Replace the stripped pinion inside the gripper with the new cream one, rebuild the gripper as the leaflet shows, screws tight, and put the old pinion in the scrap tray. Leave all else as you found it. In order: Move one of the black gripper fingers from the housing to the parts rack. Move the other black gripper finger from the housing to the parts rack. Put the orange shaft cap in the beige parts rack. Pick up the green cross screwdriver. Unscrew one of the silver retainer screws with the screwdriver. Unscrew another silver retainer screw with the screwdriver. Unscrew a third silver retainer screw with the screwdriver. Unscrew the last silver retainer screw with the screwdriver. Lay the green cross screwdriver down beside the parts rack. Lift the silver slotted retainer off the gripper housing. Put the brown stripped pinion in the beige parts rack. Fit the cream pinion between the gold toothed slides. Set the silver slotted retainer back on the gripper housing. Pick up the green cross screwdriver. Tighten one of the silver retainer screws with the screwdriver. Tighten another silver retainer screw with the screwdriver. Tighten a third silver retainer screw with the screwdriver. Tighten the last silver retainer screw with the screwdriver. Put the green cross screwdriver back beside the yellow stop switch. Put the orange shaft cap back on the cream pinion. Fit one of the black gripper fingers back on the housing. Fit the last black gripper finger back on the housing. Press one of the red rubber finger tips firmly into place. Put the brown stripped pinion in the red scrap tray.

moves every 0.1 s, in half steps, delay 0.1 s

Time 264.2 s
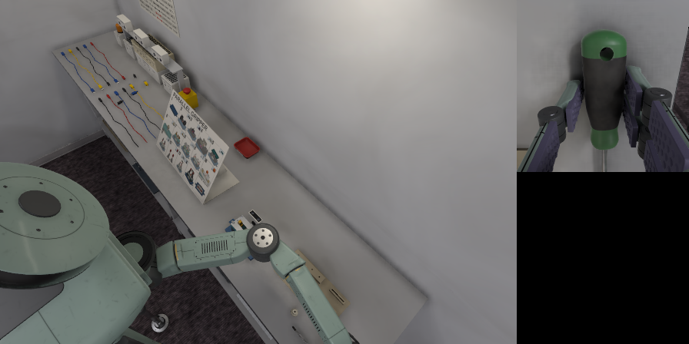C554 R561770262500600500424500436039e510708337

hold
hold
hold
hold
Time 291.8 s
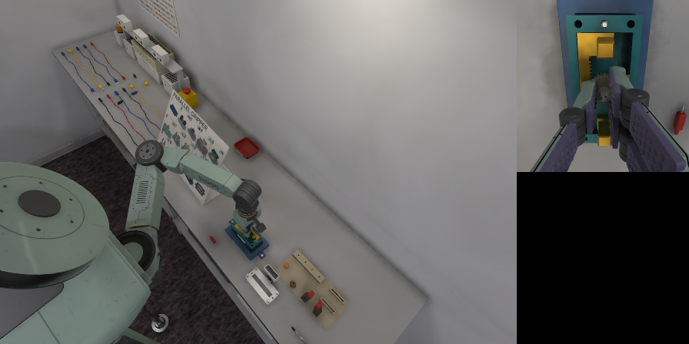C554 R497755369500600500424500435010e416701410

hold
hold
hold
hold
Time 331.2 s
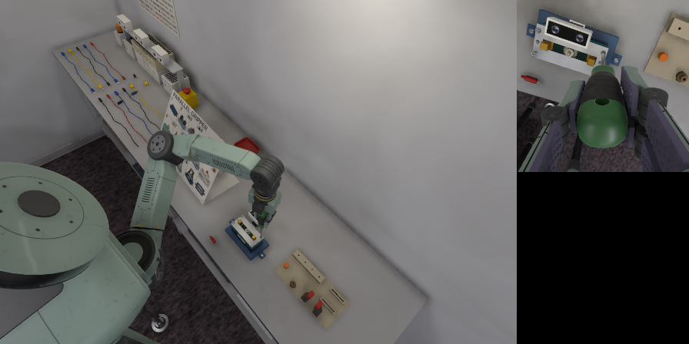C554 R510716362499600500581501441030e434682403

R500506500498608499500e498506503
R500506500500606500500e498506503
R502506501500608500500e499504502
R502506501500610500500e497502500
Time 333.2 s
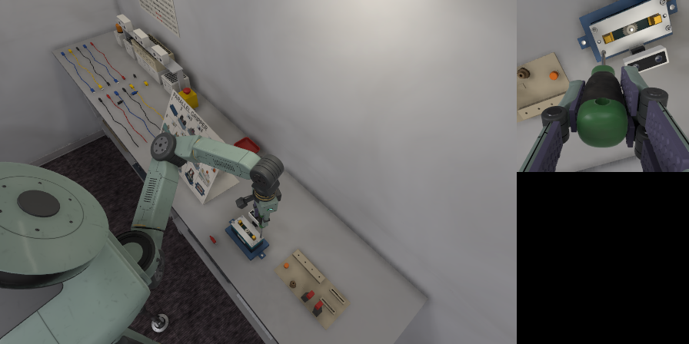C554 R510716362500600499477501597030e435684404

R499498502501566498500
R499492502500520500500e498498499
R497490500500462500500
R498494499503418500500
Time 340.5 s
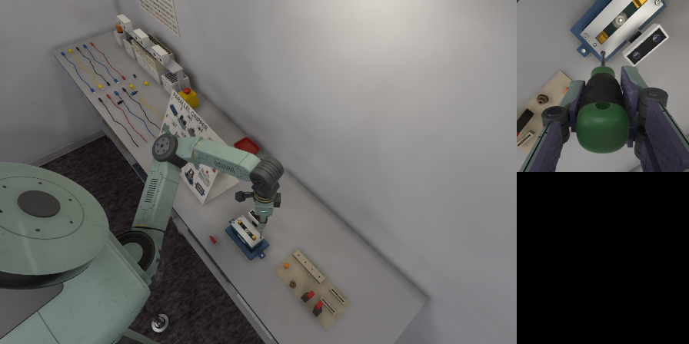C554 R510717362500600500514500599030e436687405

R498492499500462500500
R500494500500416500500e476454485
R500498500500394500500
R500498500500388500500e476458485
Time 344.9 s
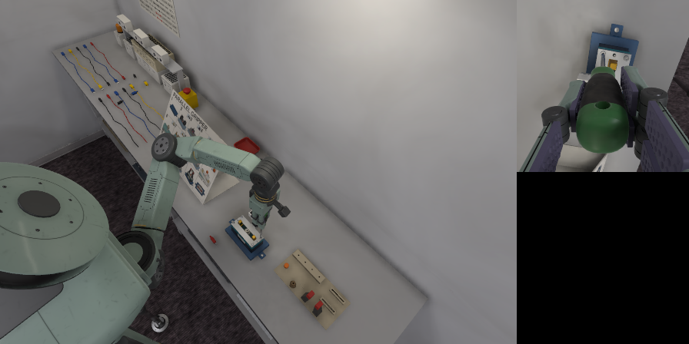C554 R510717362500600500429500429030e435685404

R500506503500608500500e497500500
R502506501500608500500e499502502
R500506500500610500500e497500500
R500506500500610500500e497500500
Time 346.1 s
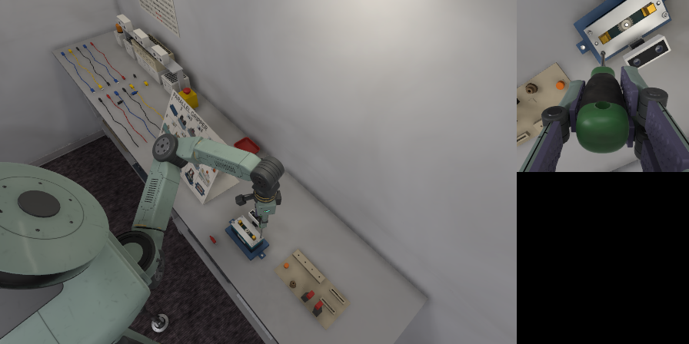C554 R510717362500600500496500600030e436686404

R498492499501522498500
R498490499501462498500
R498494499501416498500
R500500500500396500500
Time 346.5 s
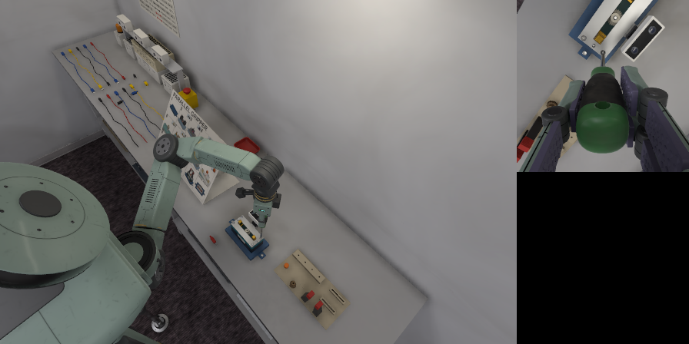C554 R510716362500600500512500599030e436685404

R500500500500390500500
R500498500500390500500e483464486
R500498500498392499500e492484494
R500500500498392499500e497498500
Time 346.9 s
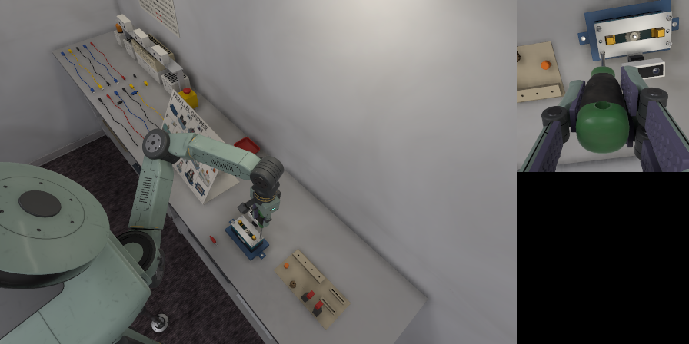C554 R510716362500600501439499579030e431676401

R500502500500390500500e500500500
R500500500500390500500e500502500
R500498500500388500500e500502500
R500498500500390500500e500500500
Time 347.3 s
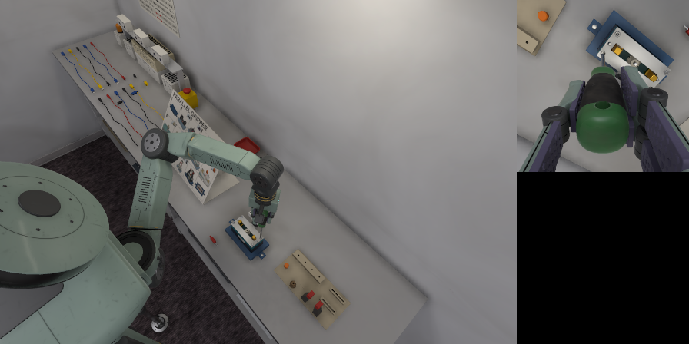C554 R510716362500600500401500513030e431676401

R500500500500392500500e500500500
R500500500500390500500e500500500
R500500500500390500500e500500500
R500500500500390500500e500500500
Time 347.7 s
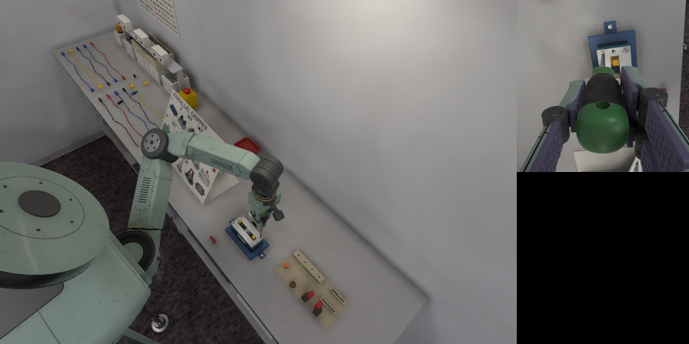C554 R510716362500600500421500439030e431676401

R500500500500392500500e502502501
R500500500500388500500e500500500
R500500500500390500500e500500500
R500500500502388501500e500500500
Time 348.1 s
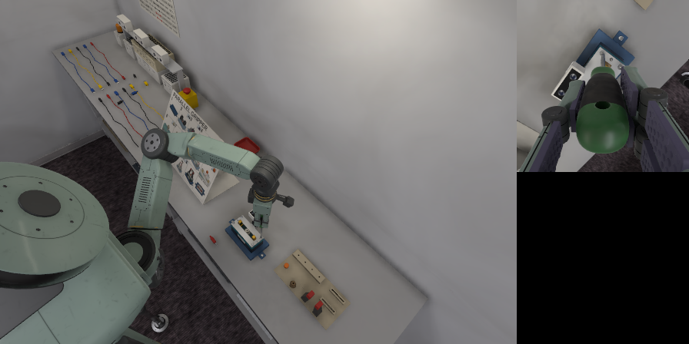C554 R510716362500600500488500401030e431676401

R500498500502390501500e503500500
R500498500500392500500e500500500
R500500500500390500500e497496498
R500500500500390500500e502502501
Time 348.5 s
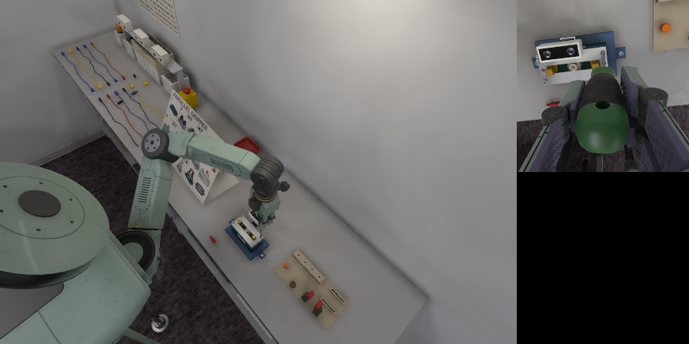C554 R510716362500600500563500422030e431676400

R500500500500396500500e497494498
R500506500500432500500
R498510499
R500508500
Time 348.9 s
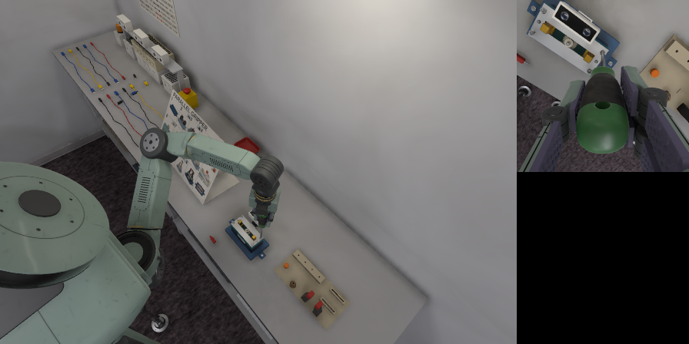C554 R510717362500600500598500479030e430674400

R500504500500500500500
hold
hold
R502504501500516500500
R500506503500536500500
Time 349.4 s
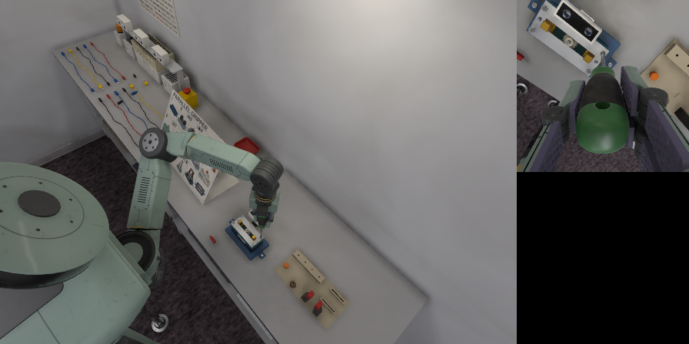C554 R510717362500600500598500481030e430674400

R500506503500566500500
R502506501500592500500
R502506501500606500500
R502506501500608500500e514534512
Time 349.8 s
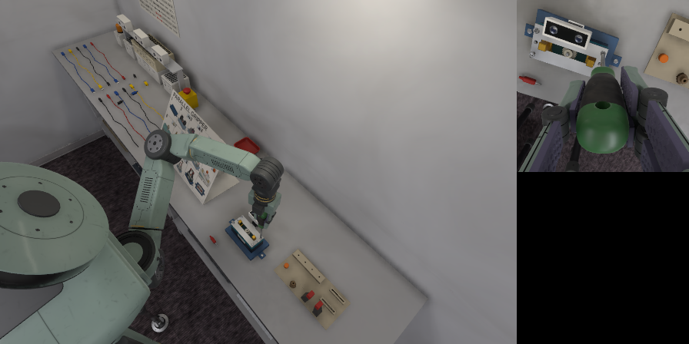C554 R510717362500600500581500442030e433680402

R500506503498608499500e509526509
R500506503498610499500e501514506
R502506501500610500500e502508504
R502506501500608500500e499502502
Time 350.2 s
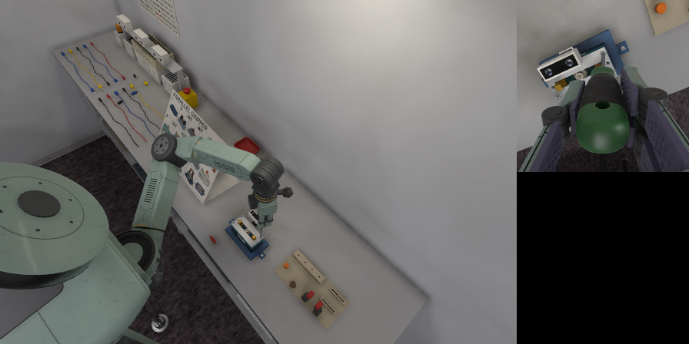C554 R510717362500600500518500402030e435685404

R500506500500610500500e497500500
R500506500500608500500e499504502
R500506500500610500500e496498499
R502506501500608500500e499504502
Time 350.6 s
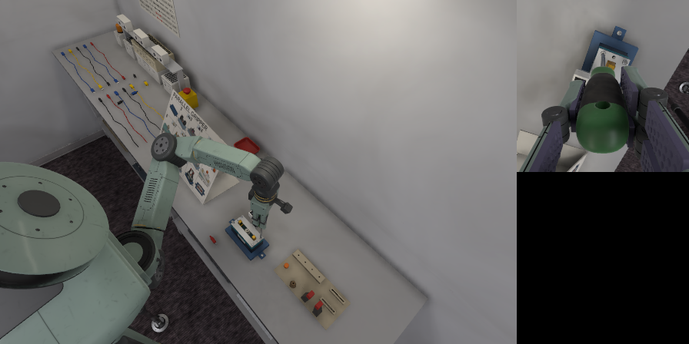C554 R510717362500600500444500417030e435685404

R502506501500608500500e499502502
R502506501500610500500e497500500
R502506501500608500500e499504502
R500506503500610500500e494500501
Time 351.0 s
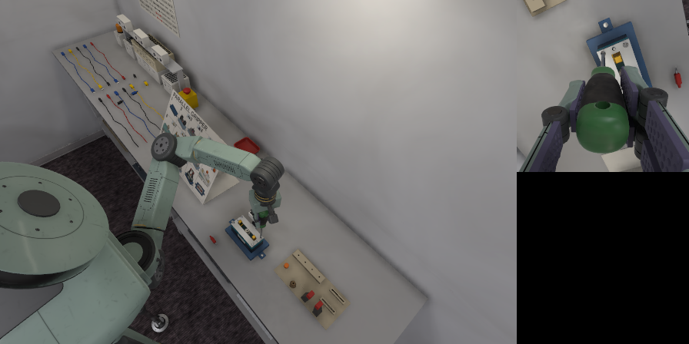C554 R510717362500600500402500479030e435685404

R500506503500610500500e499502502
R500506500500608500500e497500500
R500506500500610500500e497500500
R502506501500610500500e500506503
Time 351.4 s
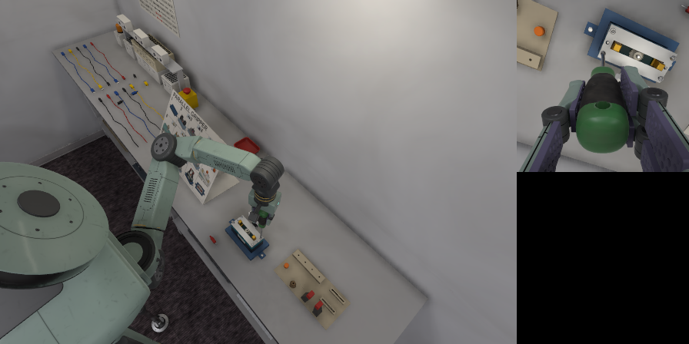C554 R510717362500600500415500553030e435685404

R500506503500608500500e500508503
R502506501500608500500e502510504
R500506500501610498500e507518505
R500504500501602498500e503508502
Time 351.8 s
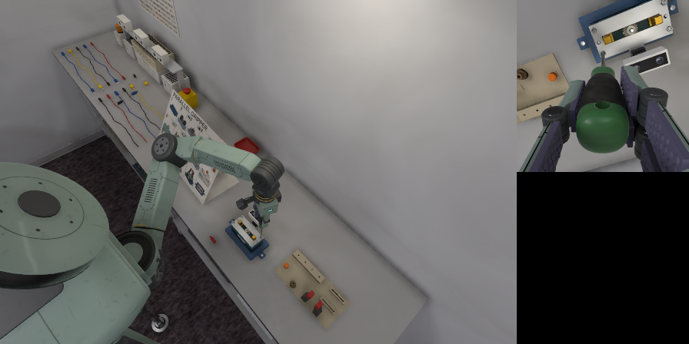C554 R510717362500600500476500597030e436685404

R500498500500568500500
R500492500500520500500
R500490500501462498500e487472491
R499494502501416498500e478458487
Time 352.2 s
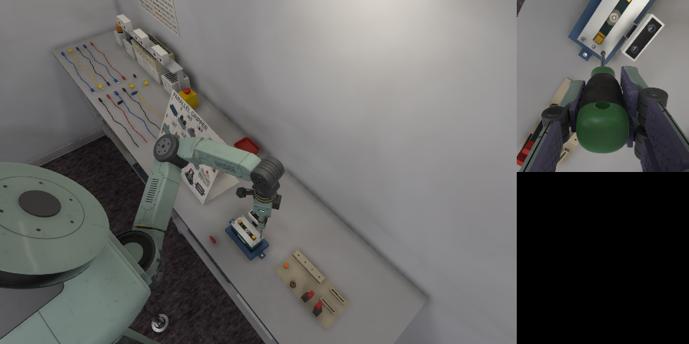C554 R510717362500600500523500597030e436686404

R499498502500394500500
R500500500498388499500
R500500500500390500500e486474488
R500500500500388500500e493486493
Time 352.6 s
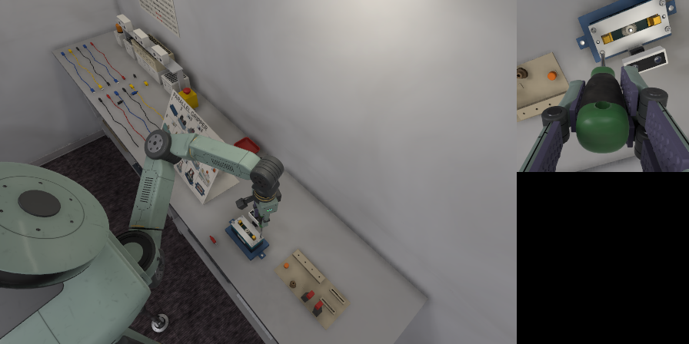C554 R510716362500600500457500590030e431677401

R500500500500392500500e500500500
R500498500500390500500e500504503
R500498500500390500500e498498499
R500500500500390500500e500500500
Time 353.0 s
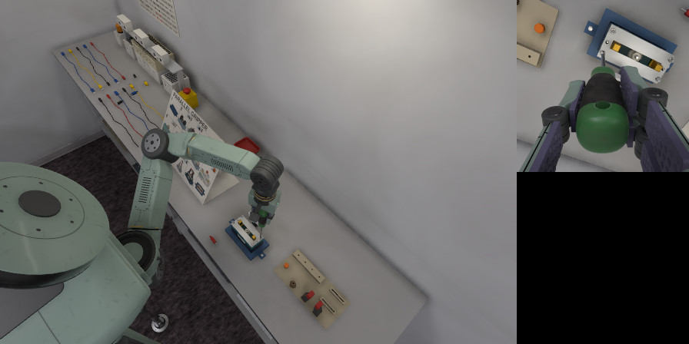C554 R510716362500600500405500532030e431676401

R500500500500388500500e500504503
R500500500501392498500e500498500
R500500500500390500500e500500500
R500500500500392500500e503506502
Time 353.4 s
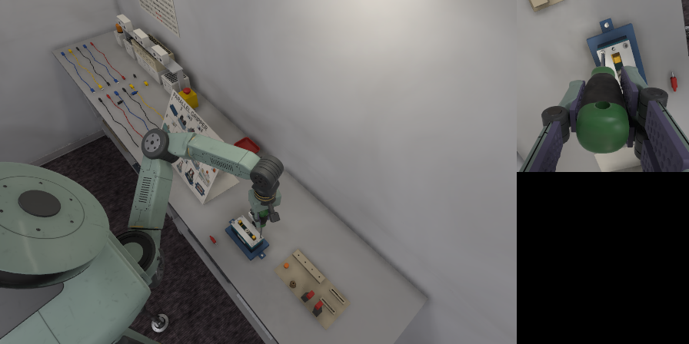C554 R510716362500600500411500455030e431676401

R500500500500390500500e498498499
R500500500500388500500e501498498
R500498500500388500500e503504502
R500500500500390500500e500500500
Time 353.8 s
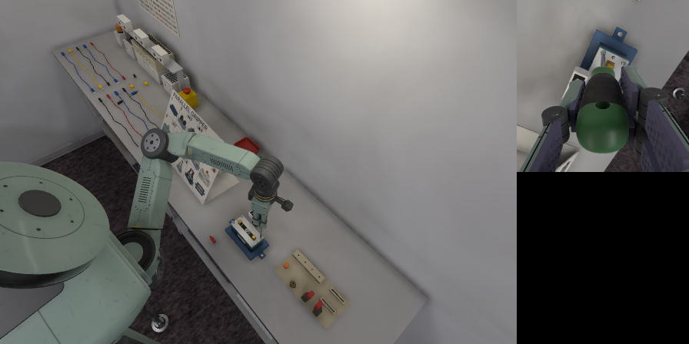C554 R510716362500600500469500405030e431676401

R500500500500388500500e501498498
R498500499502390501500e498494496
R500498500500390500500e500496497
R500500500500390500500e500500500
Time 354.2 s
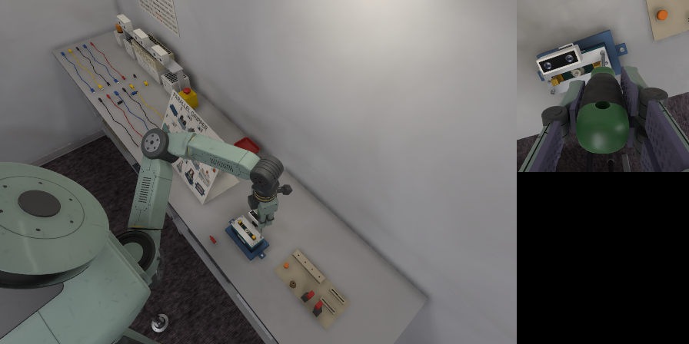C554 R510716362500600500546500411030e431676401

R500500500500388500500e503504502
R500500500500396500500e502502501
R500504500500434500500e504510505
R500510500e507518507
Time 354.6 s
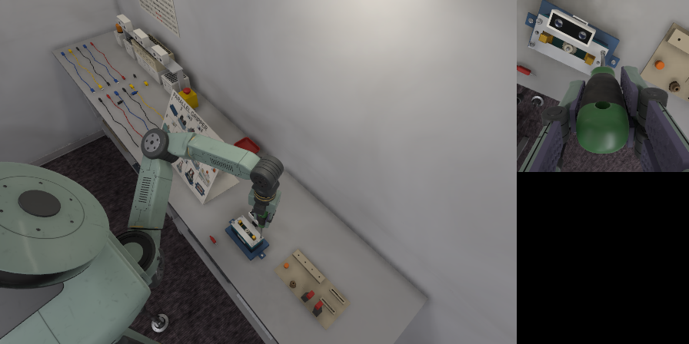C554 R510716362500600500595500469030e431676401

R500510500e507516507
R500504500500500500500e503506502
hold
hold
